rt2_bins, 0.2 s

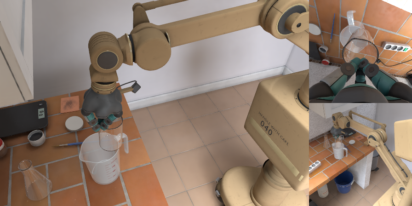R 810 -45 276, 18 2 -98, 23 97 6, 0, tips 0 -9 119, 7 4 118, -13 7 122. Camera 833 453 801, -24 -69 -69, -94 33 0

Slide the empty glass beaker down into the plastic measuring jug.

0 135 121 125 128 129 131 255 128 128 128 128 128 128 128 128 128
